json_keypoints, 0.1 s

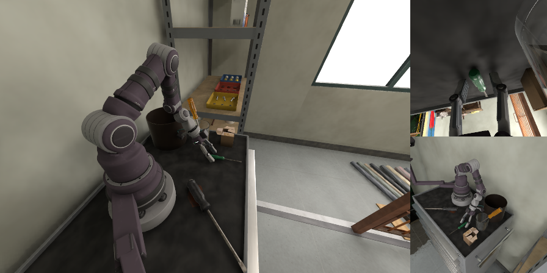R 259 47 980, 41 -40 -82, 70 71 0, 36. Camera 44 -266 1360, 40 68 -61, 86 -51 0
{"arm": {"points": [210.4, 94.8, 1078.1, 239.5, 26.7, 979.6, 278.7, 66.4, 979.6]}}

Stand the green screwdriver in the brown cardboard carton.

{"arm": {"points": [210.6, 94.7, 1078.1, 252.3, 39.4, 979.6, 266.3, 53.6, 979.7]}}
